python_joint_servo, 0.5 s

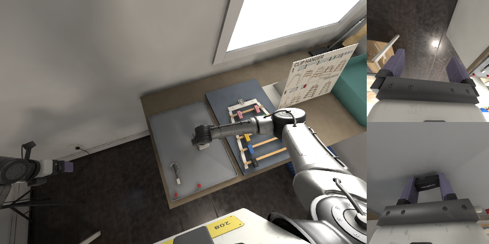R joints 47 40 -95 109 46 -72 -13, 347 -156 28, 0 1 -100, -100 -2 0, 47. L joints 3 68 -11 112 67 -91 24, 386 472 211, 0 0 -100, 0 -100 0, 94. Torso joints 516. Base. Head -18 69. Camera 213 -17 799, 35 -11 -93, -31 -95 0
right.servo_j([0.812, 0.691, -1.659, 1.900, 0.799, -1.258, -0.225])
right.gripper.move(0.047)
left.servo_j([0.047, 1.186, -0.190, 1.953, 1.164, -1.591, 0.425])
left.gripper.move(0.094)
torso.move(0.516)
base.move(0.000, 0.000, 0.000)
head.move(-0.314, 1.198)

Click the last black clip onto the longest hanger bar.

right.servo_j([0.846, 0.862, -1.638, 2.090, 0.831, -1.297, -0.237])
right.gripper.move(0.038)
left.servo_j([0.046, 1.187, -0.190, 1.954, 1.164, -1.590, 0.426])
